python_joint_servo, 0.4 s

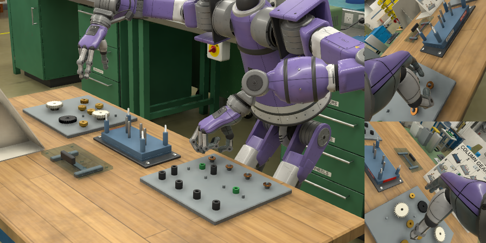R joints 109 79 -69 121 83 -65 18, 476 -267 162, 1 0 -100, 90 43 0, 96, tips 15 -12 123, 24 106 124, 6 106 125, -10 41 66. L joints 96 81 -82 132 60 -48 30, 425 225 36, 0 0 -100, -87 50 -1, 19, tips 17 -24 106, 17 -70 108, 6 -44 74, -10 -40 66. Torso joints 403. Base. Camera 1408 1311 662, -59 -73 -34, -78 63 1
right.servo_j([1.902, 1.377, -1.210, 2.115, 1.448, -1.139, 0.317])
right.gripper.move(0.096)
right.move_thumb(0.015, -0.012, 0.123)
right.move_index(0.024, 0.106, 0.124)
right.move_middle(0.006, 0.106, 0.125)
right.move_ring(-0.010, 0.041, 0.066)
left.servo_j([1.669, 1.414, -1.436, 2.308, 1.039, -0.831, 0.528])
left.gripper.move(0.019)
left.move_thumb(0.017, -0.024, 0.106)
left.move_index(0.017, -0.070, 0.108)
left.move_middle(0.006, -0.044, 0.074)
left.move_ring(-0.010, -0.040, 0.066)
torso.move(0.403)
base.move(0.000, 0.000, 0.000)

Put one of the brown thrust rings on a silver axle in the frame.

right.move_thumb(0.016, -0.012, 0.123)
left.servo_j([1.621, 1.396, -1.457, 2.285, 0.969, -0.791, 0.555])
left.gripper.move(0.011)
left.move_thumb(0.018, -0.029, 0.106)
left.move_index(0.018, -0.065, 0.108)
